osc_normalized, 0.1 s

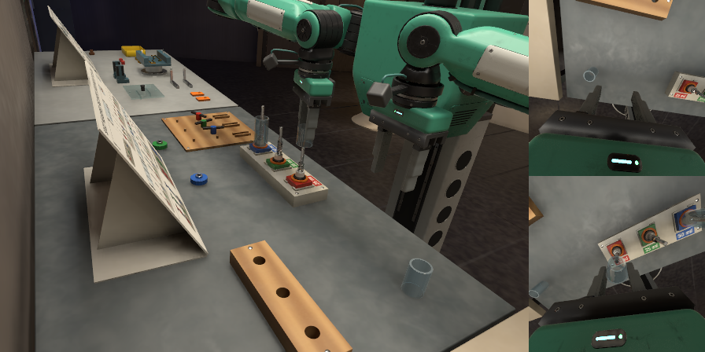R 425 38 159, 0 0 -100, -26 -97 0, 37. L 435 299 184, 0 0 -100, 0 -100 0, 57. Base. Camera 888 658 453, -45 -76 -48, -88 47 7

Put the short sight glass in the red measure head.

[-0.001, -0.003, -0.068, 0.000, 0.000, 0.000, 0.51, 0.000, 0.000, 0.000, 0.000, 0.000, 0.000, -0.04, 0.000, 0.000, 0.000]
